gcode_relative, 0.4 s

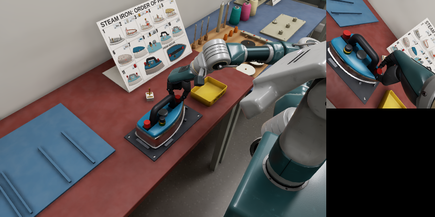R 419 -246 105, 0 -1 -100, 98 20 0, 6, tips 16 32 125, 16 62 125, 7 45 63, -10 43 56, -22 42 51. Base. Camera 113 308 707, 38 -57 -72, -83 -56 0

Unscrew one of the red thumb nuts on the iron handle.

G91 G1 X0.4 Y-0.6 Z-2.5 A0.0 B0.0 C0.0 S0.0
M100 (thumb) -1.3 -0.2 -0.3
